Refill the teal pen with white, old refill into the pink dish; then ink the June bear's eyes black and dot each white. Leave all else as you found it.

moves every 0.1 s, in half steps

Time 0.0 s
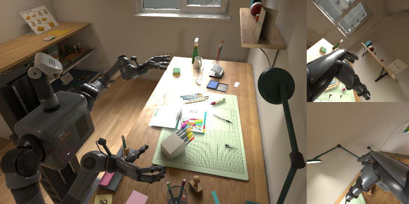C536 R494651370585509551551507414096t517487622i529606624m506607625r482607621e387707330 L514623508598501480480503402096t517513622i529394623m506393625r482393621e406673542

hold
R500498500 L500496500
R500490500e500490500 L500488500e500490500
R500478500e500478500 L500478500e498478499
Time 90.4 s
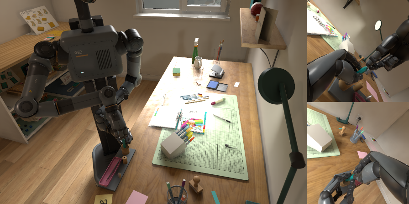C536 R454682431500600500540500408000t517540624i524553624m506549624r487540563e356633428 L454694432520500402402500480007t517466623i525442624m506442624r486457556e461665544

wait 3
Rt500502499
Rt500496500i500505501m500506501
Rt500486501i501515502m500513501r500500502
Rt500479501i502518501m500524501r500500503
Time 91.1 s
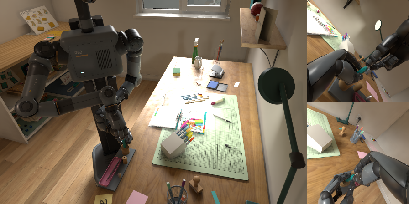C536 R455682431500600500540500408012t517532624i525563626m506558625r487540565e356633428 L454694432520500402402500480007t517466623i525442624m506442624r486457556e461665544

Rt500483500i501515499m500521500
Ri501509498
Ri500505499
Rm500501500
hold
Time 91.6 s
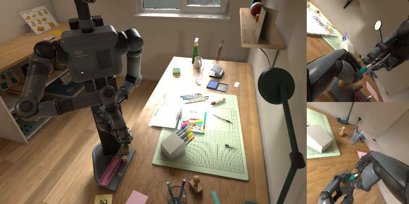C536 R455682431500600500540500408040t517519624i526575624m506575625r487540566e357632428 L454694432520500402402500480007t517466623i525442624m506442624r486457556e461665544

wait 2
R500498500
R500494500
R500486500
R498478499e500488493
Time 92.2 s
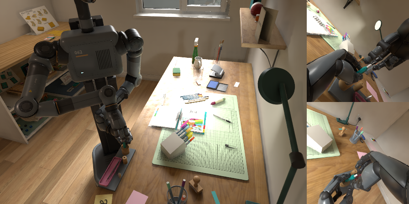C536 R455680431500600500540500408040t517519624i526575624m506575625r487540566e357632428 L454694432520500402402500480007t517466623i525442624m506442624r486457556e461665544

R498468499e502484489
R499462497500498500500
R498464487500484500500
R498472476500466500500
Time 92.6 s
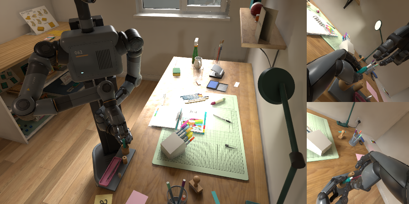C536 R454673430500600500544500410040t517519624i526575624m506575625r487540566e355628426 L454694432520500402402500480007t517466623i525442624m506442624r486457556e461665544

R495484462500446500500
R495496455500432500500e438442490
R495504450500428500500e444438492
R495508447500426500500e459438491
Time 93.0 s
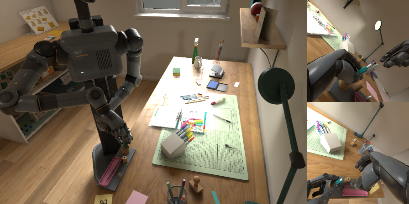C536 R454672420499600500580501440040t517519624i526575624m506575625r487540566e344617423 L454694432520500402402500480007t517466623i525442624m506442624r486457556e461665544

R495512447500426500500e477436488
R495514447501428498500
R495516450501434498500
R497516451500438500500
